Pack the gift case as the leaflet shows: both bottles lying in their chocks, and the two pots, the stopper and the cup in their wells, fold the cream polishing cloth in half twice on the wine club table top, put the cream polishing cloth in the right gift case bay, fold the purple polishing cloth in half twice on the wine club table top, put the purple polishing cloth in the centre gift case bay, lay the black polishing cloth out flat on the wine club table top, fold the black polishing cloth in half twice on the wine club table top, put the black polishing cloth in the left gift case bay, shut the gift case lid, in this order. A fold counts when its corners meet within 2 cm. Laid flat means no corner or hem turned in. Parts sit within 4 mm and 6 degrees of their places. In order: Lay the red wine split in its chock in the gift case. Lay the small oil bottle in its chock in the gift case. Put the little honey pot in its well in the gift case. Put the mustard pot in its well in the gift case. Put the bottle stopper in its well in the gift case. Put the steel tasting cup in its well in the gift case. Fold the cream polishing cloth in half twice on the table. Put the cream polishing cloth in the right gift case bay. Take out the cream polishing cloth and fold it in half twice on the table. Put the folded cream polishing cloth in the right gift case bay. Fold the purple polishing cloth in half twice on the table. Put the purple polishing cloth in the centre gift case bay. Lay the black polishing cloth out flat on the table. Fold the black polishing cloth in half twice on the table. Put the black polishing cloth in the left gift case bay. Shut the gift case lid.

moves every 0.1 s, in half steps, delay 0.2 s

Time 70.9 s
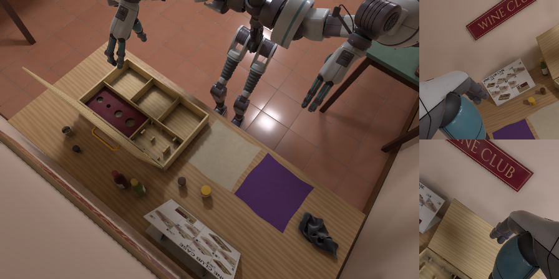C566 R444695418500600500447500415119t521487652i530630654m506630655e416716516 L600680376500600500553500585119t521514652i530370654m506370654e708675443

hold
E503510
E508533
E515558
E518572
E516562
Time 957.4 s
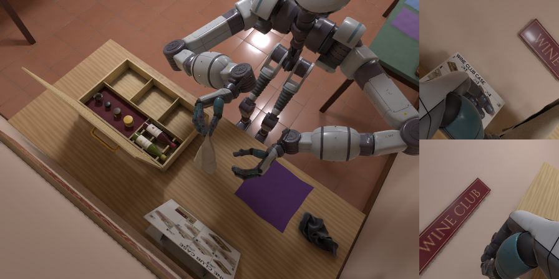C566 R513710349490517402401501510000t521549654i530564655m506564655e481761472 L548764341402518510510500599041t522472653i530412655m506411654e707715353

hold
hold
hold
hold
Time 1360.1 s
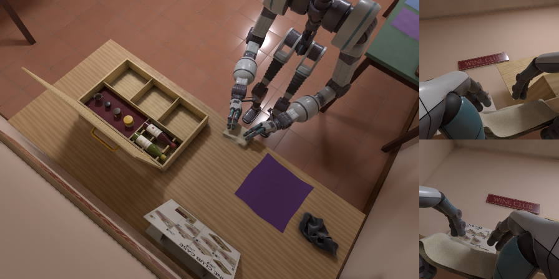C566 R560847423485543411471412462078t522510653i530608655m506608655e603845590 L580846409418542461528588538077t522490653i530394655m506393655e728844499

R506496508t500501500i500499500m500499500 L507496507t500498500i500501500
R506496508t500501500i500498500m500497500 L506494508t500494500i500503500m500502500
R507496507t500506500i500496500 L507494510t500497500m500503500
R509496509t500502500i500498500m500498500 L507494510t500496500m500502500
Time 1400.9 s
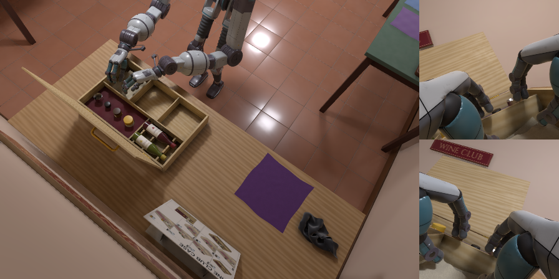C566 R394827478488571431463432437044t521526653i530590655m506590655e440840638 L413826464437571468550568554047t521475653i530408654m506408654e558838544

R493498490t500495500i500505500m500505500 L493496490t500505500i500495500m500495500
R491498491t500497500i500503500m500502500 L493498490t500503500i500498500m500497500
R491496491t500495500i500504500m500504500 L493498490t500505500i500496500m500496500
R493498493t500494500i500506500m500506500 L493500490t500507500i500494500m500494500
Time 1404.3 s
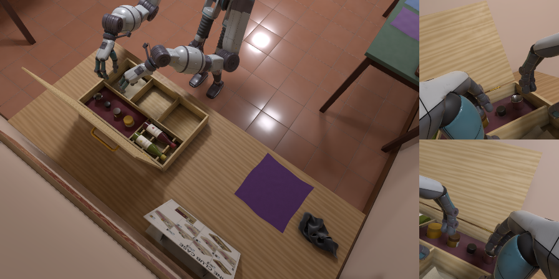C566 R389810477509591460449470420049t521525653i530593655m506595654e422826617 L415811459459591497562530572047t522475653i530408654m506406654e549821518

R496492505513500491500t500499500 L505490497513500491500t500500501i500501500m500501500
R498496504510500493500t500505499i500496499m500497499 L505494497510500493500t500499500i500501500m500501500
Rt500499500i500499500m500497500 Lt500492499i500505499m500503500
R500496500 Lt500501500i500500501m500501500
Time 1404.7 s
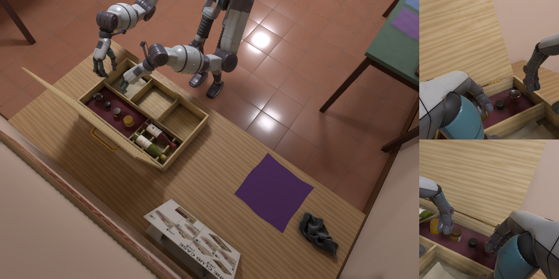C566 R388808479517594470446483417046t521526653i530591655m506594654e419821612 L416809459466594508564517575046t522473653i530409654m506406654e545817514

Lt500499500i500500501m500500501
Rt500499500i500501500 Lt500505501i500497501m500501501
Rt500498500i500503500m500502500 L500500500m500501500
R498502497498500504500t500497500
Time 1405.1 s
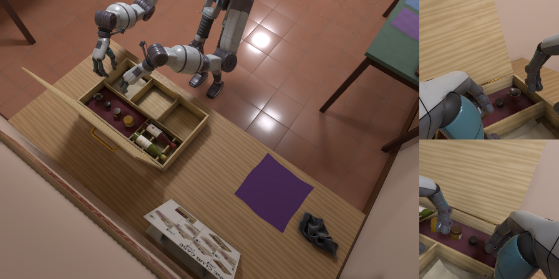C566 R388808479519594472446486417045t521525653i530590654m506591654e418820611 L416809459467594510564515575043t521472653i530410655m506408654e545816513

R495504493496502508500t500498500 Lt500501500
R496506491494502512500t500496500i500504500m500504500
R495506489492504516500t500498500i500501500m500502500
R494508487493504517500t500495500i500504500m500504500
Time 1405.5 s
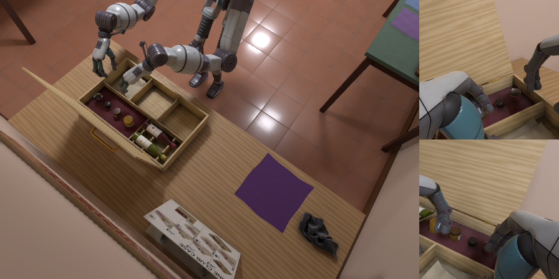C566 R388808479516594471446483417049t521523653i530593654m506593654e418821611 L416809459467594510564515575045t521475653i530409655m506409654e545816513

R494510487493504517500t500499500i500501500m500501500
R494508487492504516500t500496500i500504500m500504500
R494510487490504517500t501499500i500501500m500501500
R494508487491504519500t501496500i500504500m500504500
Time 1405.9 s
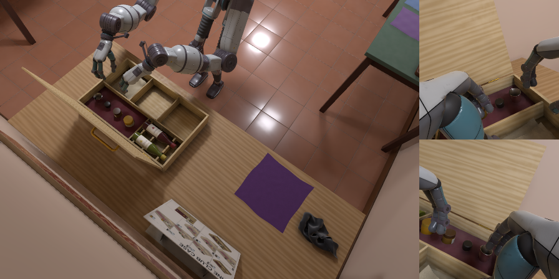C566 R386810476505594466447473420056t521520653i530596654m506596654e420823613 L416809459467594510564515575046t521475653i530409655m506409654e545816513

R494510487493504517500t500499500i500501500m500501500
R495510489492504516500t500496500i500504500m500504500
R495514489492504516500t500499500i500501500m500501500
R496516491490506517500t500496500i500504500m500504500
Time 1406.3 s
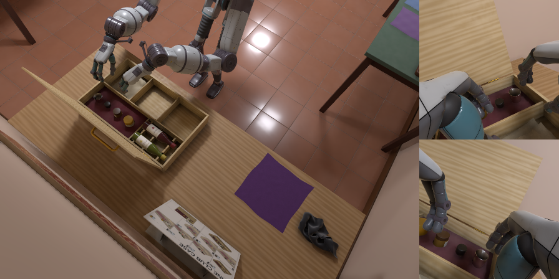C566 R384811473493591460448462423062t521517653i530599654m506599654e423825615 L416809459467594510564515575046t521475653i530409655m506409654e545816513

R497516492490506517500t500499500i500501500m500501500
R498518494492506516500t500495500i500504500m500504500
R495516493492506516500t500499500i500501500m500501500
R494518495492506516500t500496500i500504500m500504500e520514511
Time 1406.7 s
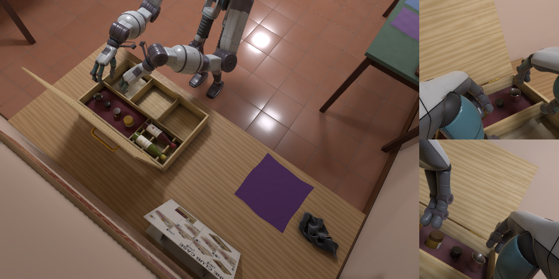C566 R383814471481587455451452428067t521514653i530602655m506602654e427828617 L416809459467594510564515575046t521475653i530409655m506409654e545816513

R493518493490506517500t500499500i500501500m500501500e512512514
R494520495492506513500t500496500i500504500m500504500e512510511
R498526494494504509500t500499500i500501500m500501500e515510507
R497528492t500496500i500504500m500504500e500502510
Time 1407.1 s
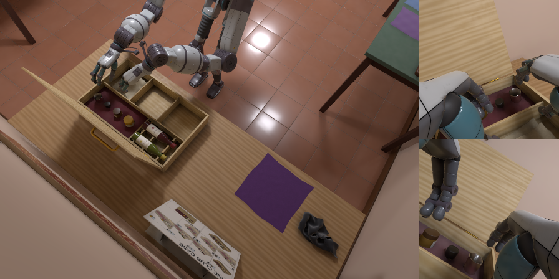C566 R381817469469581451454442433073t521511653i530605655m506605654e431831619 L416809459467594510564515575046t521475653i530409655m506409654e545816513

R497534495t500493500i500506500m500506500e483496514
R495526496t500490500i500510500m500510500e484494512
R498520497t500488500i500511500m500511500e493500505
Rt500488500i500511500m500511500
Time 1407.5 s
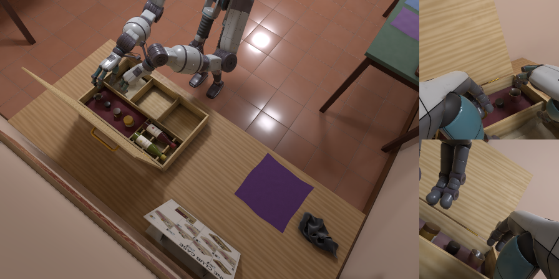C566 R380822468465579449455438435081t521508653i530609655m506609654e431832621 L417809459467594510564515575046t521475653i530409655m506409654e545816513

R500502500t500490500i500510500m500510500
hold
hold
hold
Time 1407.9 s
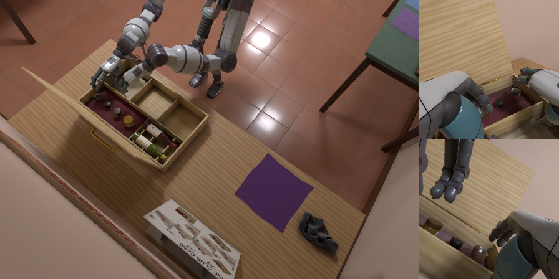C566 R380825468465579449455439435110t521493653i530623655m506622655e430832621 L416809459467594510564515575046t521475653i530409655m506409654e544816513

hold
hold
R498506501
R497510502
R497512502
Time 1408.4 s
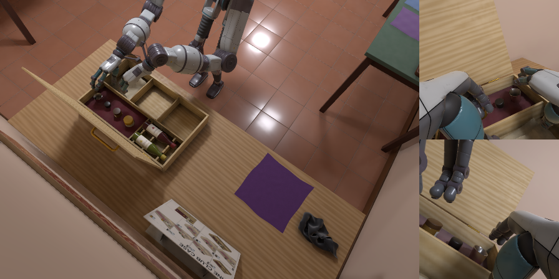C566 R380825468465579449455439435115t521490653i530626655m506626654e430832621 L416809459467594510564515575046t521475653i530409655m506409654e544816513

R498510501
R500508500
R500506500
R500506500
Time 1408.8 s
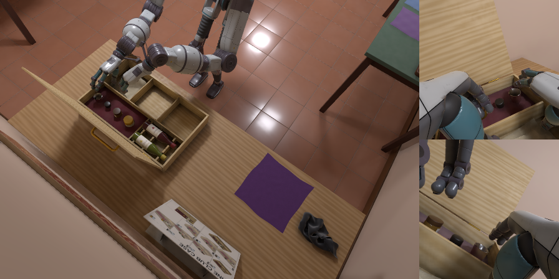C566 R379827468465579449455439435115t521491653i530626655m506626654e430832622 L416809459467594510564515575046t521475653i530409655m506409654e544816513

hold
Rt501499500
R499504498t501498500
R499502498
hold
R500504500t501498500
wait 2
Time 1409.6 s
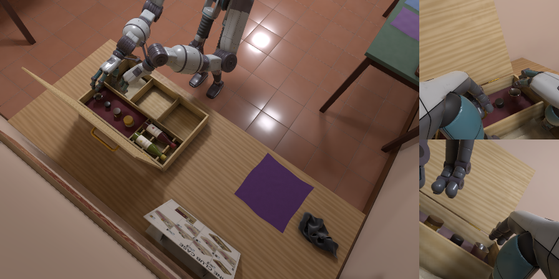C566 R379827468466579450455439435115t521491653i530626655m506626654e430832622 L416809459467594510564515575046t521475653i530409655m506409654e544816513

Rt501498499
Rt501497499
hold
hold
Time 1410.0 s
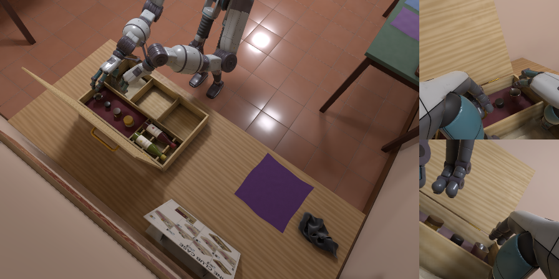C566 R379827468466579449455439435114t521491653i530626655m506626654e430832622 L416809459467594510564515575046t521475653i530409655m506409654e544816513

hold
R501504502
R502504503
R505504507
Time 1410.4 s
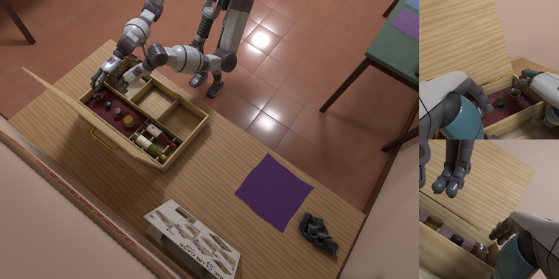C566 R379827468466579449455439435115t521490653i530626655m506626654e430832622 L417808459467594510564515575046t521475653i530409655m506409654e544816513

R506504508
R506504508
R506504508
R506504508
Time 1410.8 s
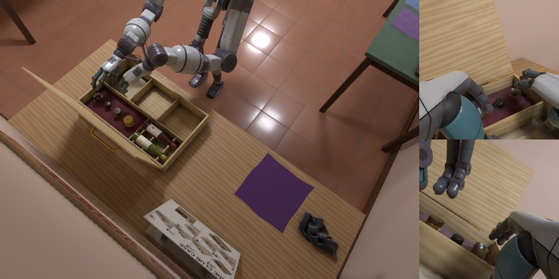C566 R380827469466579449455439435114t522491653i530626655m506626654e431832623 L416809459467594510564515575046t521475653i530409655m506409654e544816513

R506504508t500496499
R505504507
R503504505
hold
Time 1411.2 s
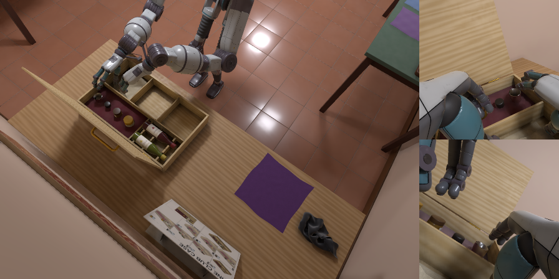C566 R381827471466579449455439435114t522491653i530626655m506626654e431833624 L416809459467594510564515575046t521475653i530409655m506409654e544816513

hold
R500502500t499496499
R500502497
R499504496
R498504494t500497499
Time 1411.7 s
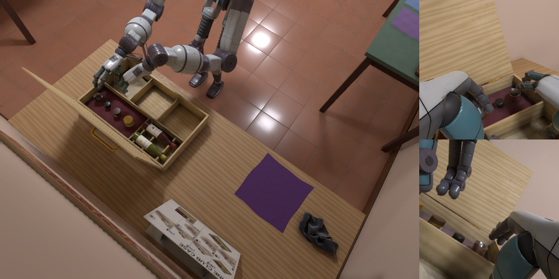C566 R382827472466579450455439435115t522491653i530626655m506626654e431834625 L417809459467594510564515575046t521475653i530409655m506409654e544816513

R495502493
R494502492
R496504491t501500500
R497504492
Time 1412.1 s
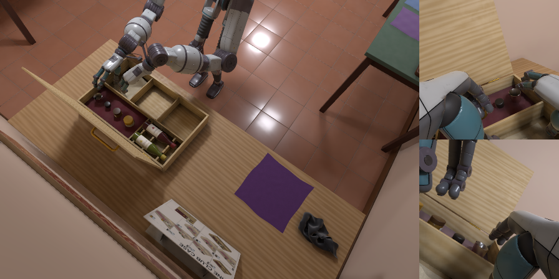C566 R381827471466579450455439435118t521488652i530626655m506626654e431833624 L417808459467594510564515575046t521475653i530409655m506409654e544816513

R497502492t501502500
R495502493t501502501
R495504493
R495502493t500501500
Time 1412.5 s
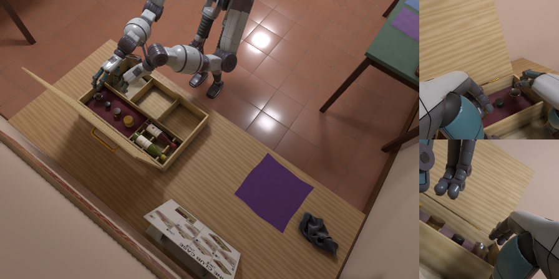C566 R381827469466579450455439435117t521488652i530626655m506626654e431833623 L417809459467594510564515575046t521475653i530409655m506409654e544816513

R497502492t500502500
R497502492
R495502493
R495502493
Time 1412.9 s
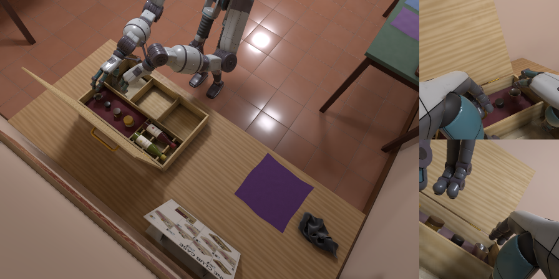C566 R380827468466579450455439435115t522491653i530626655m506626654e431832621 L416809459467594510564515575046t521475653i530409655m506409654e544816513

R495502493
R498502494
Rt500501500
hold
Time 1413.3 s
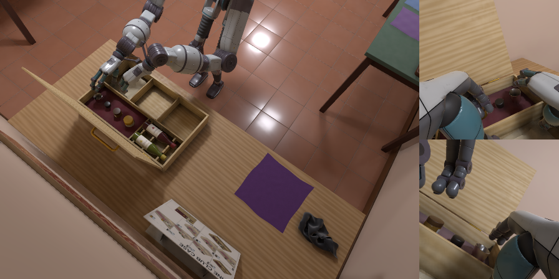C566 R379827467466579450455439435114t522491653i530626655m506626654e431832620 L416808459467594510564515575046t521475653i530409655m506409654e544816513

Rt501501500
Rt501502500
R499502498t501503501
R497502495
hold
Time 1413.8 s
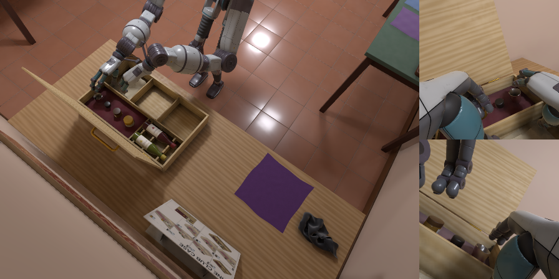C566 R379827466466579450455439435112t522493653i530626655m506626654e431832620 L416809459467594510564515575046t521475653i530409655m506409654e544816513

R498502494
R498502494t500501500
R497502492
R497504492
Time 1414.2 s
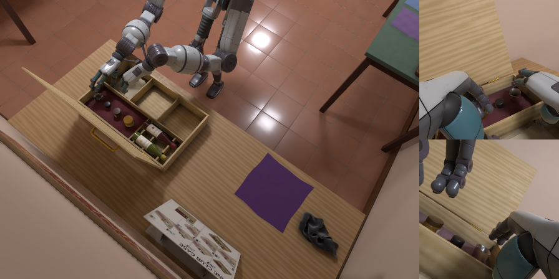C566 R379827465466579449455439435110t522495654i530626655m506626654e431831619 L416809459467594510564515575046t521475653i530409655m506409654e544816513

R498502494
R498502497
hold
hold
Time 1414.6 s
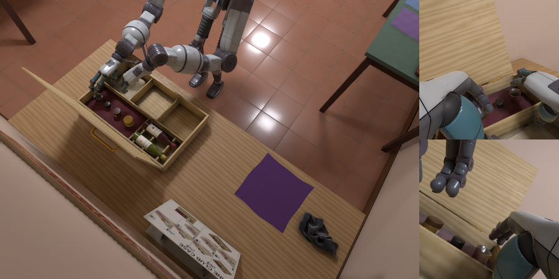C566 R378828464466579450455439435109t522496654i530626655m506626654e431831618 L416809459467594510564515575046t521475653i530409655m506409654e544816513

hold
R500500500
R500498500
R499496498
R499492498
R502490499t500496500
R504488502t499495500
R504484502
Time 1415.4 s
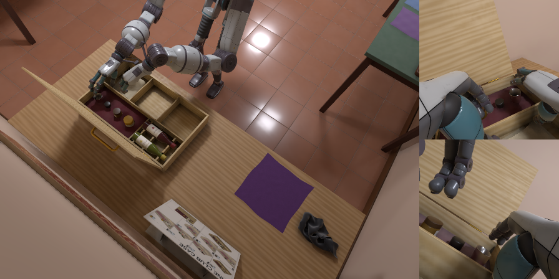C566 R378827464465579449455439435110t522496654i530626655m506626654e430831617 L416809459467594510564515575046t521475653i530409655m506409654e544816513

R502478503
R502468506t500499500
R503458508
R505450507
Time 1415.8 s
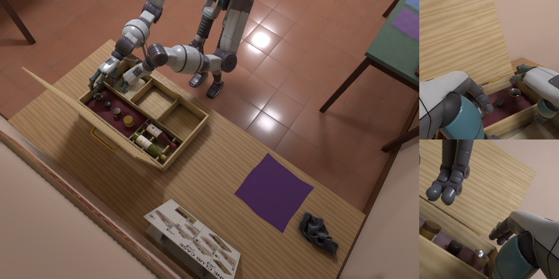C566 R379824464465579449455439435114t521491653i530626655m506626654e430830617 L416809459467594510564515575046t521475653i530409655m506409654e544816513

R505450507
R505456507
R502464506
R501478504
